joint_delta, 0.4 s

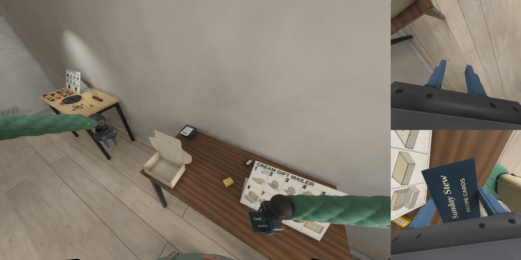R joints 58 76 -115 137 -141 62 -14, 330 -347 121, 0 0 -100, -100 -1 0, 84. L joints 96 65 -126 91 -88 59 -135, 747 573 233, 0 0 -100, -34 94 0, 39. Torso joints 939. Base. Head 0 41. Camera 144 0 905, 75 0 -66, 0 -100 0

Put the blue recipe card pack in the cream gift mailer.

R529373518487537562475494 L502502500502499501501500 T499 B500500500
